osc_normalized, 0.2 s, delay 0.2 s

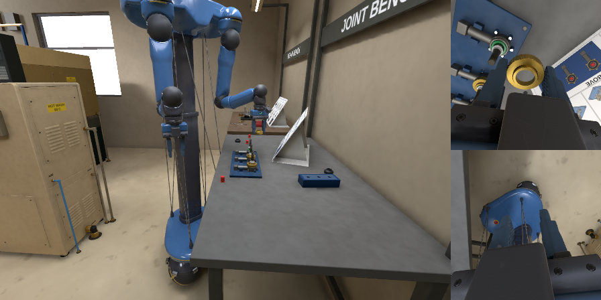R 364 -318 147, 0 0 -100, -34 -94 0, 38. L 315 237 150, 0 1 -100, 46 89 1, 50. Base. Camera 1100 -675 424, -73 61 -31, 64 77 0

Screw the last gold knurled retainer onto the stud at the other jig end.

[0.000, 0.000, 0.000, 0.000, 0.000, 0.000, 0.19, -0.017, -0.079, -0.026, 0.000, 0.002, 0.052, 0.16, 0.000, 0.000, 0.000]
